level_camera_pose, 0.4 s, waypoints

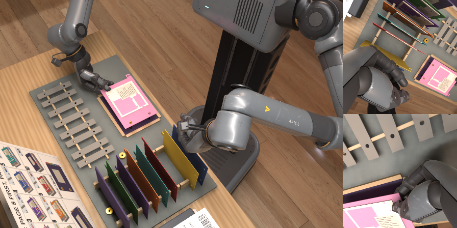R -151 1038 788, 86 29 -42, -26 96 13, 0, tips 16 41 123, 24 53 124, 6 53 125, -13 47 121. L 86 834 537, -30 36 88, 5 -92 39, 5, tips 17 -36 124, 24 -58 124, 6 -58 124, -14 -58 121. Camera 1091, 5 83 56, 100 -6 0
R462760447586529458474596513000t500500500i500500500m500500500r500500500 L521708384470536588505408539005t500500500i500500500m500500500r500500500

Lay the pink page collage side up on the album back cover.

R463760447585532459472595517000t505529486i498479489m500490494r500496498 L522709384t501499500i500501500
